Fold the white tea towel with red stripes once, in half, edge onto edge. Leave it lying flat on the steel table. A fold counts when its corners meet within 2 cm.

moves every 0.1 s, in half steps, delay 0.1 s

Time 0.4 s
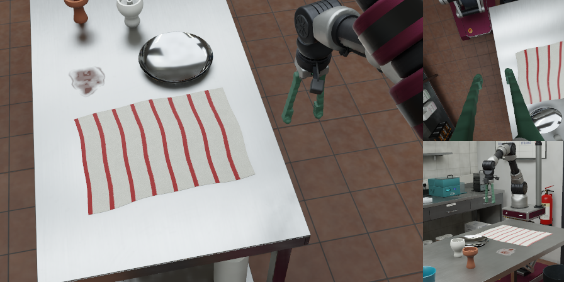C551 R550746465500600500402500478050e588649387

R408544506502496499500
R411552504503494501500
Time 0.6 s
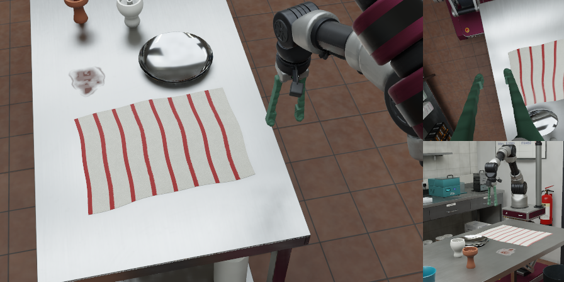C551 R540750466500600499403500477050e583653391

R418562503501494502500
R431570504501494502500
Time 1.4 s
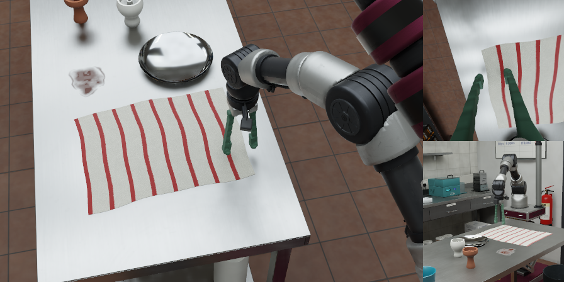C551 R518779469500600500404500471050e565671403

hold
hold
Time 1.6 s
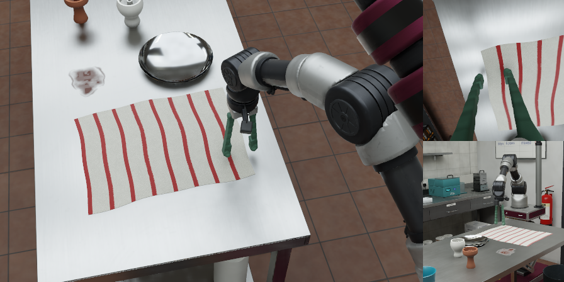C551 R518779468500600500404500471050e565671403

R501498497
hold
hold
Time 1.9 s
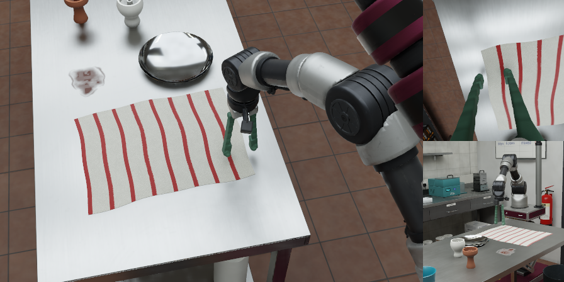C551 R518779469500600500404500471050e565671403

R502496495
hold
hold
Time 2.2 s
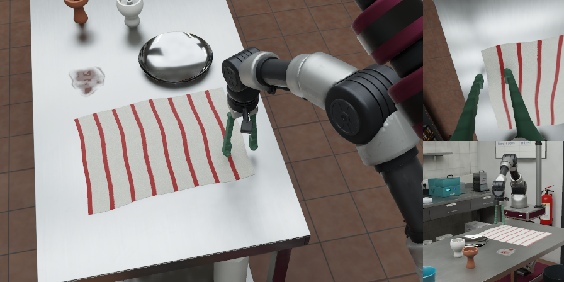C551 R519779468500600500404500471050e565671403

hold
R500500496
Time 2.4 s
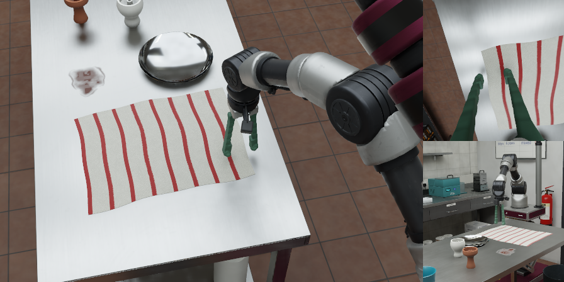C551 R519779468500600500404500471050e565671403

R497502495
R495506494
R495508494
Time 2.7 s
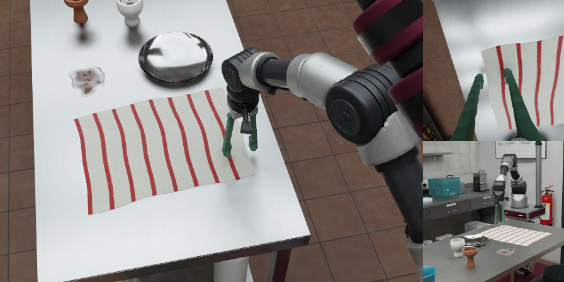C551 R518779468500600500404500471050e565671403

R495508494
R495506494
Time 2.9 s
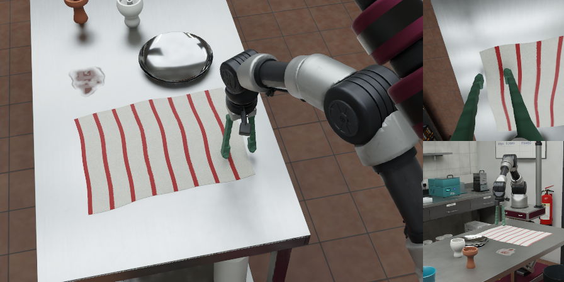C551 R518780468500600500404500471050e564671403

R497508495
R500508496
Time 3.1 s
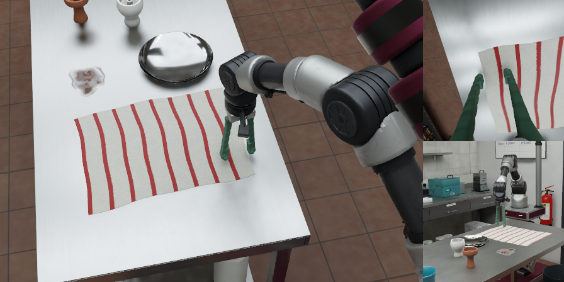C551 R517781467500600500404500471050e564672403

R500510496
R500510496
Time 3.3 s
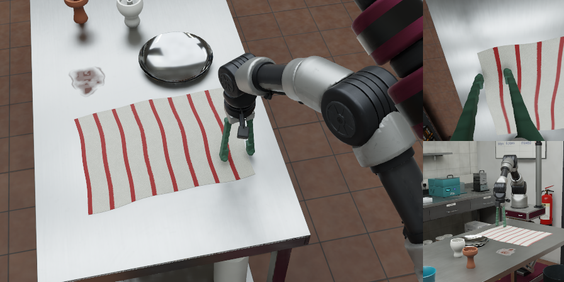C551 R517782467500600500404500471050e564672403

R501510497
R501510497
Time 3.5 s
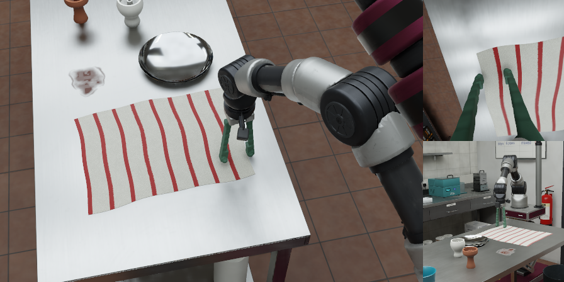C551 R517784467500600500404500471050e563673403

R503498496
hold
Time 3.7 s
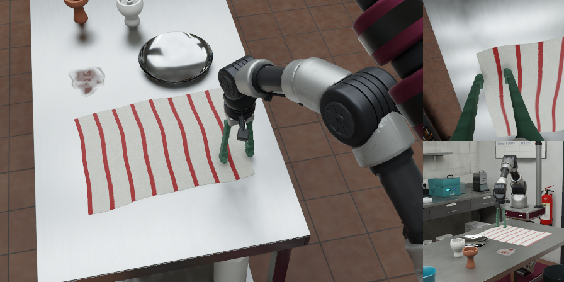C551 R517784467500600500404500471050e563673404

hold
hold
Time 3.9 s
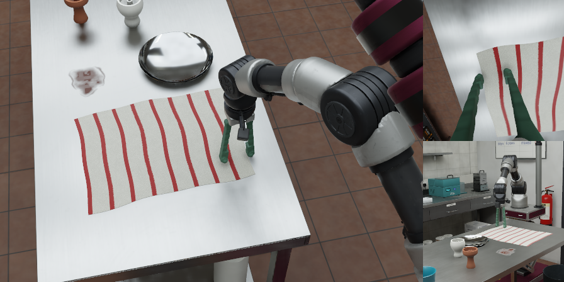C551 R517784467500600500404500471050e563673403

hold
hold
